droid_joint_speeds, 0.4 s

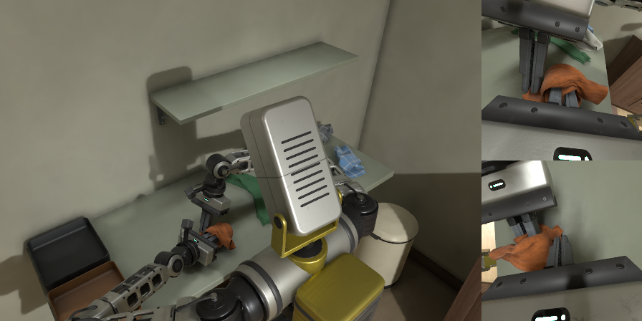R joints 86 26 -83 101 -82 77 -28, 402 16 30, -8 37 -93, 98 21 0, 2. L joints 72 56 -97 128 92 -6 156, 357 -6 31, 20 -94 -28, -98 -21 0, 4. Torso joints 223. Base. Camera -303 468 917, 61 -52 -60, -65 -76 0

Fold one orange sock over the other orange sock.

[0.05, -0.01, 0.03, 0.00, 0.02, 0.04, 0.02, 0.97, 0.00, 0.00, 0.00, 0.00, 0.00, 0.00, 0.00, 1.00, 0.000, 0.000, 0.000, 0.000]
